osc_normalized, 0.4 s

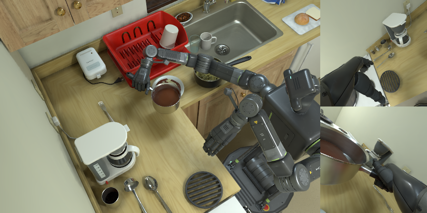R 523 -557 138, 34 27 -90, 69 58 44, 0, tips 54 100 78, 22 32 66, 5 35 68, -11 35 64, -28 39 63. L 435 -41 375, 0 0 -100, -100 0 0, 96, tips 15 12 123, 21 -106 124, 4 -106 125, -13 -107 122, -28 -104 102. Camera 840 324 1485, -22 -48 -85, -86 50 -6

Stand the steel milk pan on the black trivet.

[0.000, 0.000, 0.000, 0.000, 0.000, 0.000, 1.00, 0.000, 0.000, 0.000, 0.000, 0.000, 0.000, 0.000, 0.000, 0.000, 0.000, 0.000, 0.000, 0.000, 0.000, 0.000, 0.000, 0.000, 0.000, 0.000, 0.000, 0.000, -1.00, 0.000, 0.000, 0.000, 0.000, 0.000, 0.000, 0.000, 0.000, 0.000, 0.000, 0.000, 0.000, 0.000, 0.000, 0.000]
